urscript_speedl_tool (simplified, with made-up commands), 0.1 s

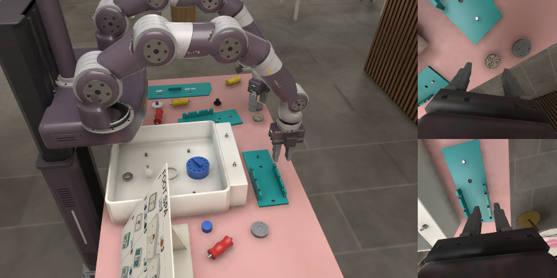R 233 748 776, -1 100 -1, 99 1 13, 30. L 192 767 1089, 0 100 -1, 62 1 79, 68. Base. Camera 1637, 0 66 75, 100 0 0

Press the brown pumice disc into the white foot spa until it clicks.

right: speedl(in_tool([-0.003, -0.004, 0.080, 0.00, 0.00, 0.00]), a=5)
right: rq_move(173)
left: speedl(in_tool([-0.004, 0.041, 0.066, 0.00, 0.00, 0.00]), a=5)
left: rq_move(71)
set_base([0.000, 0.000, 0.00])
